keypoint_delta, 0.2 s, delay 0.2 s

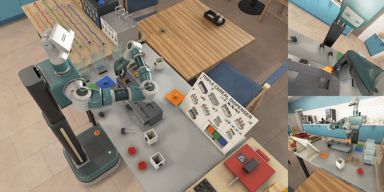R -144 1140 962, 2 100 -9, -91 -2 -41, 0, tips 15 36 125, 17 50 125, 6 43 69, -10 41 61, -22 40 56. Base. Camera 1320, 0 82 58, 100 0 0

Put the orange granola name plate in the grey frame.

R489516487502499501504499497t501507498i500499499m500500501r500500500l500500500 B500500500
